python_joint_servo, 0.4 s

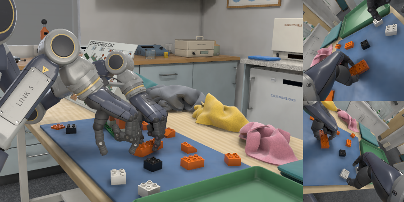R joints -35 -5 22 142 -18 -105 24, 333 -208 84, 0 0 -100, 93 -36 0, 27, tips 15 18 124, 15 76 125, 6 44 75, -10 40 66, -22 39 60. L joints -5 36 -32 82 36 -79 -25, 481 -81 26, 0 0 -100, -40 91 0, 15, tips 15 -25 125, 15 -67 126, 7 -43 70, -10 -40 62, -21 -39 56. Torso joints 534. Base. Camera 44 -829 338, 50 84 -22, 86 -51 2
right.servo_j([-0.605, -0.090, 0.392, 2.485, -0.318, -1.834, 0.421])
right.gripper.move(0.027)
right.move_thumb(0.015, 0.018, 0.124)
right.move_index(0.015, 0.076, 0.125)
right.move_middle(0.006, 0.044, 0.075)
right.move_ring(-0.010, 0.040, 0.066)
right.move_little(-0.022, 0.039, 0.060)
left.servo_j([-0.089, 0.627, -0.552, 1.434, 0.621, -1.376, -0.439])
left.gripper.move(0.015)
left.move_thumb(0.015, -0.025, 0.125)
left.move_index(0.015, -0.067, 0.126)
left.move_middle(0.007, -0.043, 0.070)
left.move_ring(-0.010, -0.040, 0.062)
left.move_little(-0.021, -0.039, 0.056)
torso.move(0.534)
base.move(0.000, 0.000, 0.000)

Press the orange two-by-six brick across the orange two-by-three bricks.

right.gripper.move(0.028)
right.move_thumb(0.015, 0.017, 0.124)
right.move_ring(-0.011, 0.040, 0.066)
right.move_little(-0.021, 0.038, 0.060)
left.servo_j([-0.095, 0.649, -0.547, 1.448, 0.626, -1.405, -0.420])
left.gripper.move(0.000)
left.move_thumb(0.015, -0.035, 0.123)
left.move_index(0.017, -0.056, 0.123)
left.move_middle(0.007, -0.043, 0.066)
left.move_ring(-0.010, -0.040, 0.058)
left.move_little(-0.020, -0.039, 0.053)
